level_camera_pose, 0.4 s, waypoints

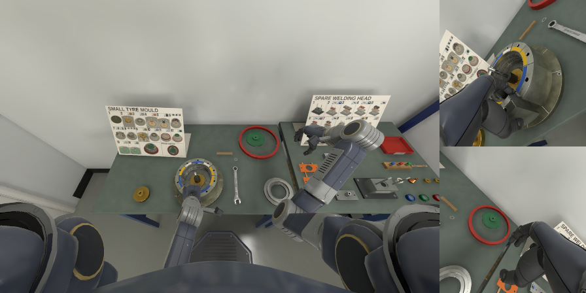R 344 532 366, 0 100 0, -17 0 99, 54, tips 15 12 124, 24 81 126, 6 81 126, -10 40 66, -21 39 60. L -120 741 207, -20 98 1, -2 0 -100, 34, tips 15 -22 124, 23 -71 125, 6 -70 125, -10 -43 56, -22 -42 51. Base. Head 0 56. Camera 830, 0 83 56, 100 0 0
R586633341500600500483500599054t500500500i500500500m500500500r500500500l500500500 L470685302480598501498500400034t500500500i500500500m500500500r500500500l500500500 B500500500 E500500

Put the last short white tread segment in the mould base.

Rt500499500r500500499 L470685302480598500498500400019t504456480i498522493m499523490l501501501
